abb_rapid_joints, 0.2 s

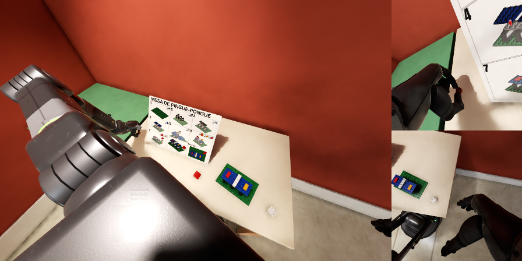R joints 68 79 -64 111 -79 85 -143, 331 -328 320, -57 29 -77, 82 8 -57, 96, tips 15 -12 123, 21 106 124, 4 106 125, -13 107 122, -28 104 102. L joints 13 93 -86 87 -37 -23 167, 199 663 41, 6 0 -100, -74 -67 -4, 3, tips 18 -33 106, 18 -58 108, 7 -45 63, -10 -43 56, -22 -42 51. Torso joints 399. Base. Head 40 52. Camera 47 49 724, 47 39 -79, 64 -77 0
T_ROB_R: MoveAbsJ [67.8,79.5,-63.9,110.5,-79.3,85.3,-143.3], vmax, fine, tool0;
T_ROB_R: g_MoveTo 96.0;
T_ROB_R: Set_thumb [14.9,-12.0,123.1];
T_ROB_R: Set_index [21.1,105.7,124.2];
T_ROB_R: Set_middle [4.0,106.3,125.3];
T_ROB_R: Set_ring [-12.5,106.7,121.6];
T_ROB_R: Set_little [-28.1,104.4,102.2];
T_ROB_L: MoveAbsJ [13.0,92.9,-85.7,86.8,-37.3,-22.9,167.3], vmax, fine, tool0;
T_ROB_L: g_MoveTo 3.1;
T_ROB_L: Set_thumb [17.7,-33.4,106.3];
T_ROB_L: Set_index [18.4,-58.3,108.0];
T_ROB_L: Set_middle [6.6,-44.6,62.7];
T_ROB_L: Set_ring [-10.0,-42.8,55.9];
T_ROB_L: Set_little [-21.8,-42.1,50.9];
Set_torso [398.9];
Set_base [0.0,0.0,0.0];
Set_head [39.9,52.0];

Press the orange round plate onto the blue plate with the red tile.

T_ROB_L: MoveAbsJ [11.5,96.7,-86.3,94.5,-31.4,-27.5,163.7], vmax, fine, tool0;
T_ROB_L: g_MoveTo 0.0;
T_ROB_L: Set_thumb [18.0,-39.3,103.3];
T_ROB_L: Set_index [19.5,-52.4,104.9];
T_ROB_L: Set_middle [6.6,-44.8,63.4];
T_ROB_L: Set_ring [-10.2,-43.1,55.8];
T_ROB_L: Set_little [-21.4,-42.1,50.8];
Set_base [0.1,-0.1,0.0];
